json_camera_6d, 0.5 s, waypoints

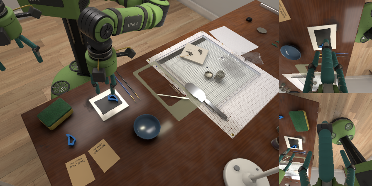R -355 -103 542, -5 59 81, -99 -14 4, 102. L -112 -19 595, -6 60 80, -86 -44 27, 42. Camera 559, 5 -59 -81
{"right": {"position": [-0.355, -0.103, 0.542], "rotation": [-0.135, 0.796, -0.590, -0.990, -0.138, 0.040], "gripper": 0.102}, "left": {"position": [-0.112, -0.019, 0.595], "rotation": [-0.509, 0.668, -0.543, -0.859, -0.435, 0.269], "gripper": 0.042}}

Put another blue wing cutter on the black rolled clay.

{"right": {"position": [-0.355, -0.103, 0.542], "rotation": [-0.134, 0.797, -0.589, -0.990, -0.137, 0.040], "gripper": 0.102}, "left": {"position": [-0.232, 0.132, 0.534], "rotation": [-0.498, 0.655, -0.568, -0.865, -0.417, 0.279], "gripper": 0.042}}
